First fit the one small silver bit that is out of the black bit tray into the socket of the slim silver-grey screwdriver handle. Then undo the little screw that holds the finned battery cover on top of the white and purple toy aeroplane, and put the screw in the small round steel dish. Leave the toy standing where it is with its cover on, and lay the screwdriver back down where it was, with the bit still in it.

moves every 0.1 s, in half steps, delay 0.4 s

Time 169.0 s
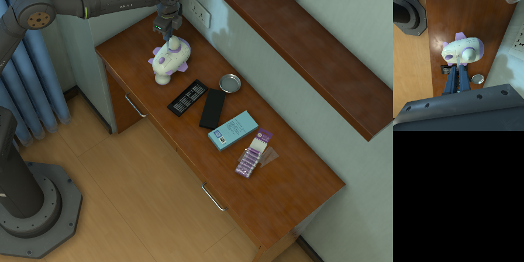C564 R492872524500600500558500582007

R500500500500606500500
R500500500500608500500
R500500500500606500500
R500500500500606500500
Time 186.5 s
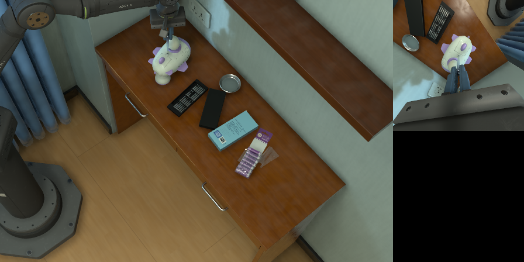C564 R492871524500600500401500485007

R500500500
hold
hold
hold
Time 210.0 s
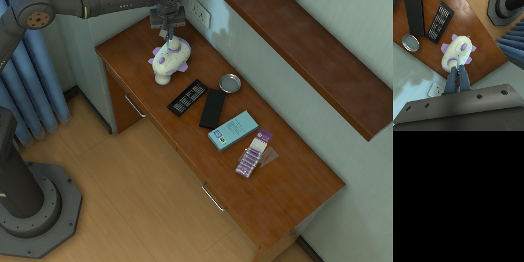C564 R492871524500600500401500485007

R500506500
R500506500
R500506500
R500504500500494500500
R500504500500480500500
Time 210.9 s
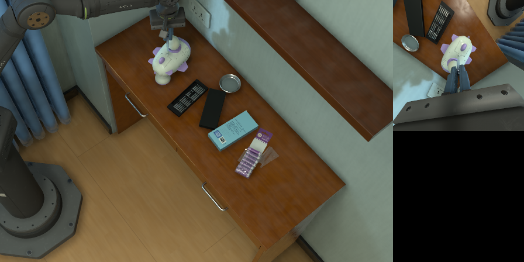C564 R492872524500600500401500484007

R500504500500394500500
R500504500500394500500
R498504499499396502500
R498504499499394502500
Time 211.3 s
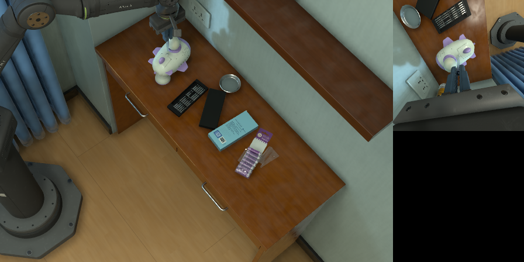C564 R492872524500600500425500434007

R500504500500394500500
R500504500500394500500
R500504500500392500500
R500504500500394500500
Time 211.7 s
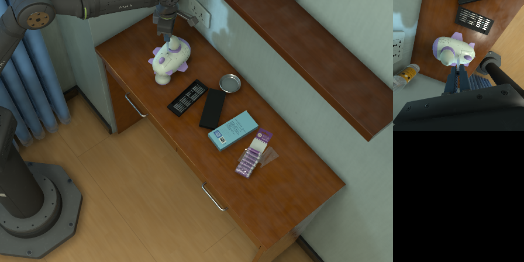C564 R492872524500600500494500400007

R500504500500394500500
R500504500500396500500
R498504499500392500500
R498504499500394500500
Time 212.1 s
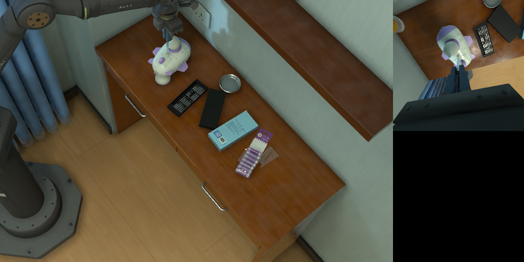C564 R492872524500600500566500425007

R500504500500394500500
R500504500499394502500
R500504500500394500500
R498504499500392500500
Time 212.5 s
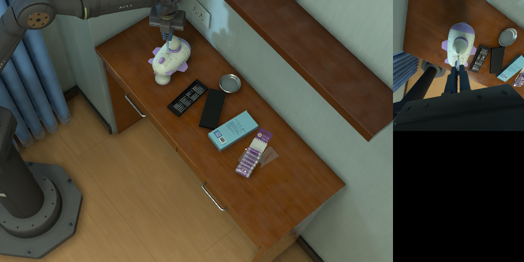C564 R492872524500600500600500494007

R500504500500394500500
R500504500500394500500
R500504500500394500500
R500504500500400500500
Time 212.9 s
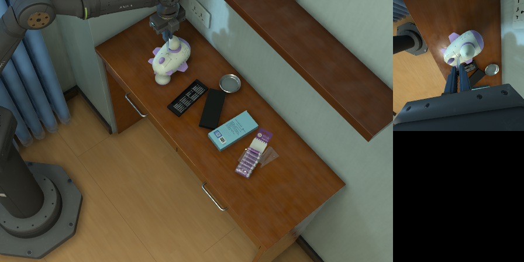C564 R492872524500600500575500566007

R500504500500436500500
R500504500500476500500
hold
hold
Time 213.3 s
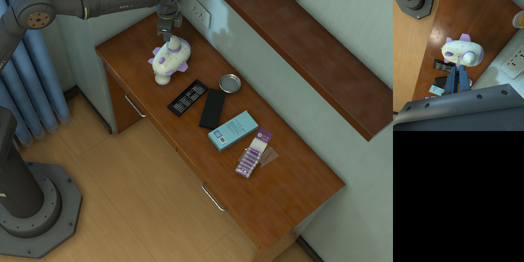C564 R492872524500600500507500600007

R500498500
R500494500500508500500
R500494500500544500500
R500496500500584500500
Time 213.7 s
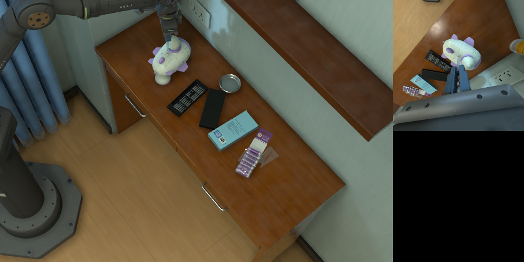C564 R492872524500600500479500598007

R500498500500602500500
R500500500498606499500
R500500500498606499500
R500500500500606500500
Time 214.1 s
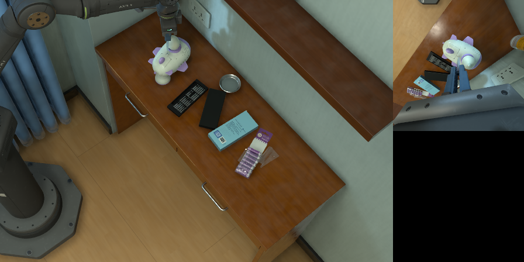C564 R492871524500600500492500600007

R500500500500606500500
R500500500500606500500
R500500500500606500500
R500500500500606500500
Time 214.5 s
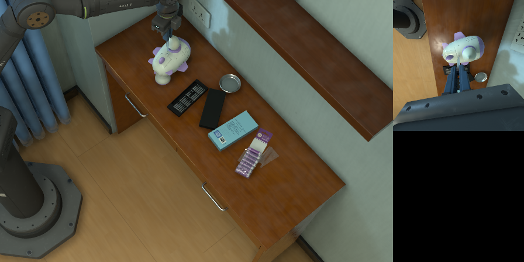C564 R492871524500600500564500576007

R500500500500606500500
R500500500500604500500
R500500500500608500500
R500500500500608500500
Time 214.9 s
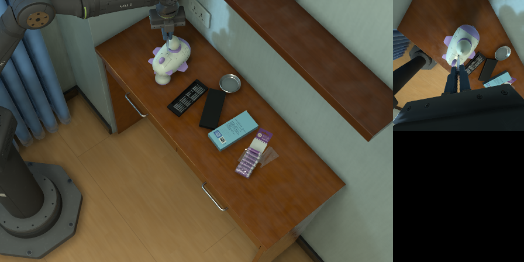C564 R492871524500600500600500508007

R500500500500606500500
R500500500500606500500
R500500500500604500500
R500498500500608500500
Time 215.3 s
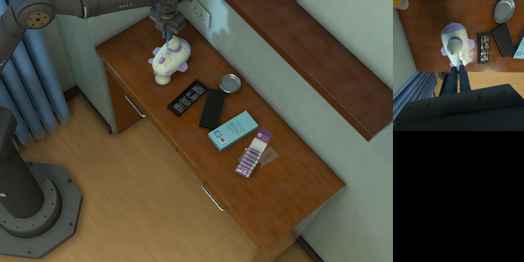C564 R492871524500600500575500434007

R500498500500606500500
R500500500500606500500
R500500500500606500500
R500500500500608500500
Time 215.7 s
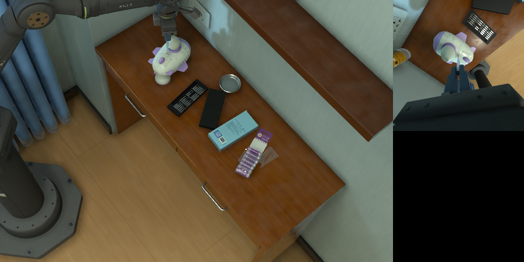C564 R492871524500600500505500400007

R500500500500606500500
R500500500500600500500
R500500500500562500500
R500500500498522499500
